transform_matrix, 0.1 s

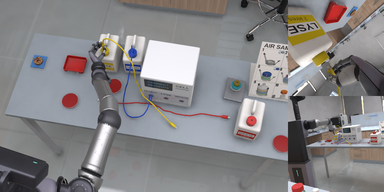R 785 -196 1059, 86 -51 -2, 50 86 -11, 10, tips 14 29 104, 18 52 105, 3 51 105, -10 44 101. Base. Camera -174 -448 2538, 42 4 -91, -3 -100 -6
matrix: -0.075 0.501 0.862 0.785 -0.083 0.858 -0.506 -0.196 -0.994 -0.109 -0.023 1.059; gripper: 0.010; thumb: 0.014 0.029 0.104; index: 0.018 0.052 0.105; middle: 0.003 0.051 0.105; ring: -0.010 0.044 0.101
base: 0.000 0.000 0.000

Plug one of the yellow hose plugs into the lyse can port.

matrix: -0.001 0.510 0.860 0.785 -0.145 0.851 -0.505 -0.195 -0.989 -0.125 0.074 1.057; gripper: 0.000; thumb: 0.014 0.044 0.098; index: 0.017 0.042 0.103; middle: 0.004 0.047 0.104
